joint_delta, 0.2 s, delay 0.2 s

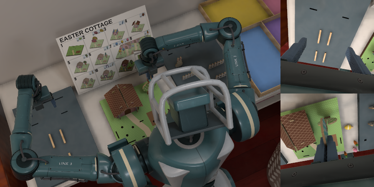R joints 106 22 -99 102 -76 84 78, 414 -39 199, 0 0 -100, 0 -100 0, 3. L joints 126 68 -125 93 -77 89 21, 451 420 216, 0 0 -100, 1 -100 0, 90. Torso joints 379. Base. Camera -360 291 1614, 45 -16 -88, -41 -91 -4

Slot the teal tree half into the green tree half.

R468498476506463470507497 B500500500
